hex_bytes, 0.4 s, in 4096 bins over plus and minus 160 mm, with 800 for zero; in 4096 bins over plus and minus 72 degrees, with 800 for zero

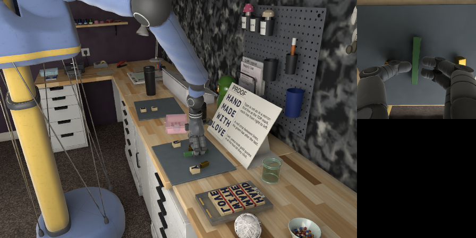R 57 695 1152, 0 100 0, 27 0 -96, 21, tips 0 -23 159, 15 21 160, -15 21 160. Base. Camera 1460, -2 41 91, 100 4 0

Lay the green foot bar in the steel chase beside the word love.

800800800800800800F0E80084980780079B8008007AB7FC800800800
